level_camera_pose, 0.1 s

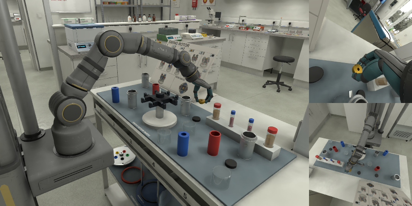R 221 391 892, 0 100 0, 100 0 -6, 25, tips 13 21 104, 18 58 105, 4 58 105. Base. Camera 462, 0 42 91, 100 -1 0
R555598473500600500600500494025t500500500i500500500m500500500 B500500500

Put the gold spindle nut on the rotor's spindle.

R550587471500600500599500513010t502520494i499485496m500495499
